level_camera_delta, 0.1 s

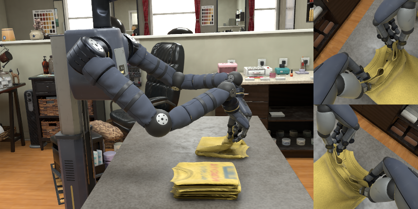R 291 453 1316, -31 92 24, 95 28 13, 1, tips 13 40 125, 18 55 126, 4 57 125, -13 49 121, -28 50 109. L 328 453 1427, -40 92 -2, -68 -29 67, 0, tips 13 -41 124, 21 -51 126, 4 -55 124, -13 -47 122, -27 -49 109. Base. Camera 543, -1 23 97, 100 4 0

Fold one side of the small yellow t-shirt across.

R510513497502500505499t505529487i501483493m501495498r500500500l500500500 L510513497502500503500t506475489i499518492m500505498r500500499l500499500 B500500500
